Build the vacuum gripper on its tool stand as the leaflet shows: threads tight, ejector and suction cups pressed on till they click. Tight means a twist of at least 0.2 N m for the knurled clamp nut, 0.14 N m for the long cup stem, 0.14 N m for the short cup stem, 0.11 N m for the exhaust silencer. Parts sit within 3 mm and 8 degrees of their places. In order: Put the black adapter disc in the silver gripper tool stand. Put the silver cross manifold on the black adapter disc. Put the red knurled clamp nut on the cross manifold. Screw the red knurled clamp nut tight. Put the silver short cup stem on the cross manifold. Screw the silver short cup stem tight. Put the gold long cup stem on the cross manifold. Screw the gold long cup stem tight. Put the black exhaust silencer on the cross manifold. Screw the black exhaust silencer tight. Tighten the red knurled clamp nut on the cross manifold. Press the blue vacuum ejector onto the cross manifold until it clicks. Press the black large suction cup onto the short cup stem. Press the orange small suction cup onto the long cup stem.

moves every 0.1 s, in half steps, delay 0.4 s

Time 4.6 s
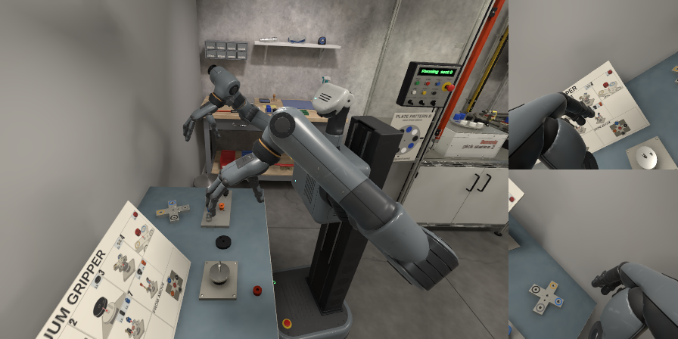C531 R453597468499600500402499478096t517487622i529606624m506607625r482607621e498598545 L494593364499600500598501521096t517513622i529394623m506393625r482393621e580589322

hold
R500498500 L500498500
R500492500e500492500 L500492500e500492500
R500484500e500484500 L500484500e500482500
R500476500e500476500 L500476500e503474501
R503470501e500470500 L501470502e503468501
R501462502e500462500 L501462502e500464500
R500456500e499458498 L500456500e494462499
R500450500e498454497 L500450500e489462498
R500448500e498452497 L500448500e492458498
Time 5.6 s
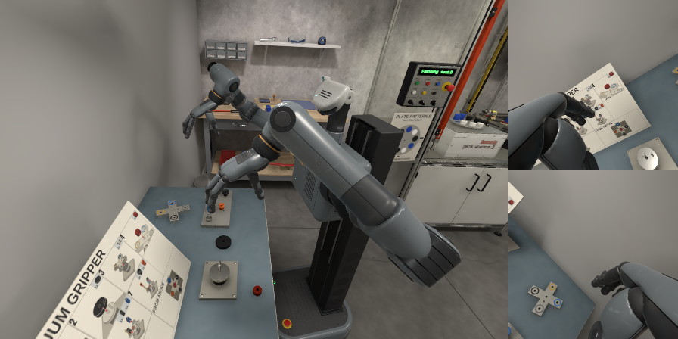C531 R453593468499600500402499478096t517487622i529606624m506607625r482607621e498595545 L494590364500600500598500521096t517513622i529394623m506393625r482393621e580586322

R500452500e500454500 L500452500e498456501
R500458500e500458500 L500458500e498460501
R500464500e500464500 L500462500e500464500
R500464500e500464500 L500464500e502464499
R500462500e500462500 L500462500e500462500
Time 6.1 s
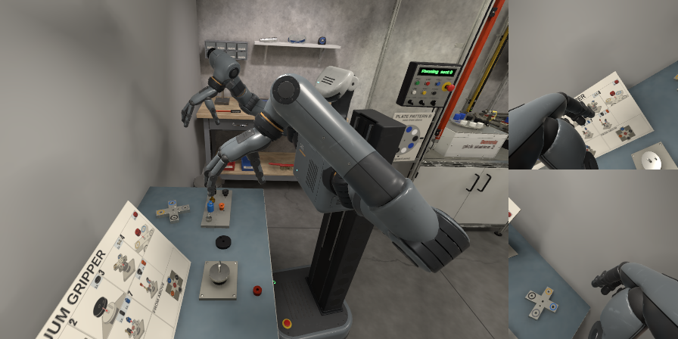C531 R453581468499600500402499478096t517487622i529606624m506607625r482607621e497583544 L494577364499600500598501521096t517513622i529394623m506393625r482393621e578575322

R502462499e500462500 L500462500e500462500
R502466499e501464502 L502464499e503462501
R500462500e500462500 L502462499e500464500
R500464500e500464500 L500464500e500462500
R500464500e500464500 L500464500e502460499
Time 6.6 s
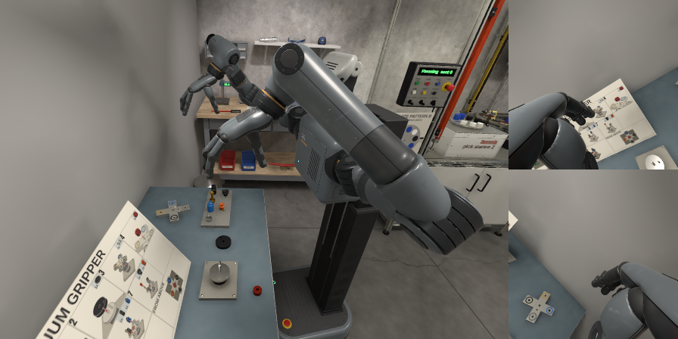C531 R453570468499600500402499478096t517487622i529606624m506607625r482607621e497573544 L494567364499600500598501521096t517513622i529394623m506393625r482393621e578565322

R500460500e501460502 L501460502e502458499
R501454502e500454500 L501454502e498456501
R501456502e500458500 L500456500e498458501
R500460500e500460500 L500460500e500460500
R500462500e500460500 L500462500e502460499
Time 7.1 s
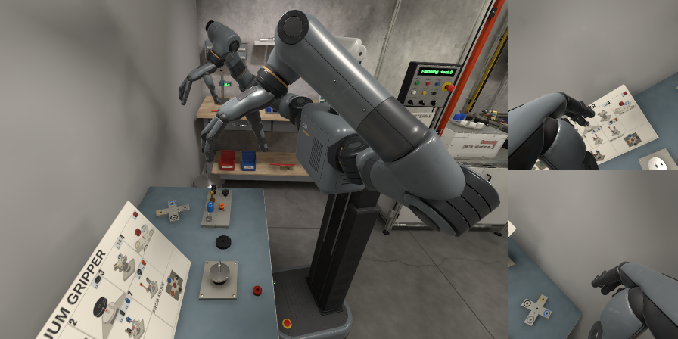C531 R453560468499600500402499478096t517487622i529606624m506607625r482607621e497563544 L494557364500600500598501521096t517513622i529394623m506393625r482393621e578554322

R500458500e500458500 L500458500e502456499
R500456500e500456500 L500456500e501454502
R500458500e500458500 L501458502e500458500
R501458502e500460500 L501458502e500460500
R500458500e500460500 L500458500e500460500
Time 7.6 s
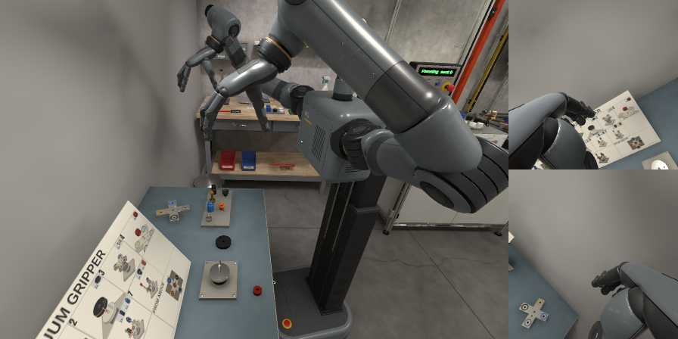C531 R453549468499600500402499478096t517487622i529606624m506607625r482607621e497551544 L494545364499600500598501521096t517513622i529394623m506393625r482393621e578543322

R500462500e500460500 L500462500e502462499
R502460499e500458500 L500460500e500458500
R502458499e500458500 L500456500e500456500
R500456500e500458500 L500456500e500458500
R500460500e500460500 L500460500e500460500
